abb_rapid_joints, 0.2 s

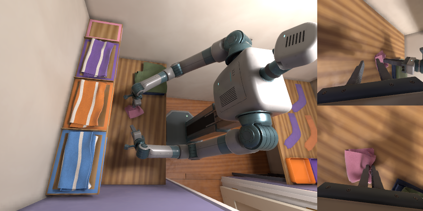R joints 26 11 -39 80 26 -87 19, 584 -92 17, 8 10 -99, 29 -95 -7, 10. L joints 10 5 1 93 43 -85 18, 584 124 93, 27 -62 -74, 17 -73 67, 46. Torso joints 939. Base. Camera 584 338 1202, -16 -35 -92, -98 -1 17
T_ROB_R: MoveAbsJ [25.9,11.2,-39.4,79.6,26.4,-86.6,18.5], vmax, fine, tool0;
T_ROB_R: g_MoveTo 10.4;
T_ROB_L: MoveAbsJ [10.1,5.0,0.8,93.2,43.4,-85.1,18.1], vmax, fine, tool0;
T_ROB_L: g_MoveTo 45.8;
Set_torso [939.1];
Set_base [0.0,0.0,0.0];

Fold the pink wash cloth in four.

T_ROB_R: MoveAbsJ [25.7,11.0,-39.5,79.4,26.2,-86.4,18.6], vmax, fine, tool0;
T_ROB_R: g_MoveTo 5.4;
T_ROB_L: MoveAbsJ [10.2,5.0,0.8,93.1,43.4,-85.1,18.1], vmax, fine, tool0;
Set_base [-0.1,0.0,0.0];
